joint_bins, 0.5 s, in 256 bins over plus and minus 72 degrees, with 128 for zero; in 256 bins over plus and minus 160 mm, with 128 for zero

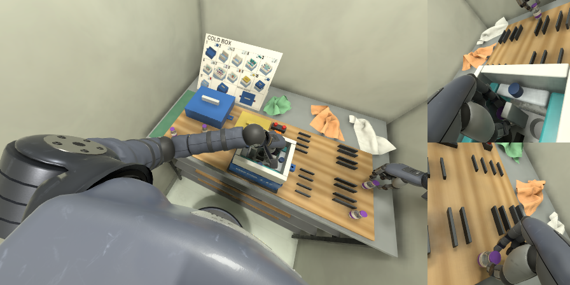R joints 71 60 -101 56 132 -46 -72, 557 -478 74, -7 -7 -99, 70 71 -10, 10, tips 15 27 125, 16 61 127, 7 43 74, -10 40 66, -22 39 60. L joints 30 16 -58 102 21 -63 21, 478 -62 98, 7 -9 -99, -73 67 -11, 13, tips 15 -27 124, 16 -66 125, 7 -45 65, -10 -43 58, -21 -41 52. Torso joints 810. Base. Camera 109 30 684, 44 23 -87, 45 -89 0

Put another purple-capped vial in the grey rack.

144 136 119 151 115 129 148 0 129 141 124 130 117 124 128 128 124 128 128 124 129 129 124 134 129 132 141 134 113 130 42 128 129 128 128 128 128 128 129 130 128 128 130 128 128 130 127 128 128 128
